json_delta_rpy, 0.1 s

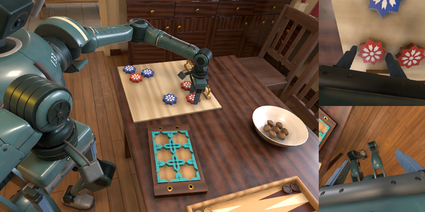R 310 -202 290, 0 0 -100, -18 -98 0, 110. L 505 451 34, 0 1 -100, -34 94 1, 71. Base. Camera 495 -372 701, -13 72 -68, 97 25 8

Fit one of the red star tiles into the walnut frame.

{"left": {"grip": 0.51}}
